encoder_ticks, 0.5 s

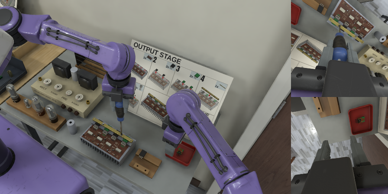R joints 106 62 78 121 -48 -107 1, 428 -221 974, 0 0 -100, 100 2 0, 46. L joints 112 18 83 100 -35 -105 -40, 413 -17 1039, -2 0 -100, -44 90 0, 29. Torso joints 735. Base. Camera 10 -355 1709, 55 33 -76, 56 -83 4
3252,2757,2940,3425,1498,830,2055,46,3325,2255,2997,3190,1651,852,1589,29,735,0,0,2048

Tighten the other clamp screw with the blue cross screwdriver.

3249,2757,2939,3425,1494,832,2053,46,3261,2257,3050,3188,1632,790,1366,0,736,0,0,2048
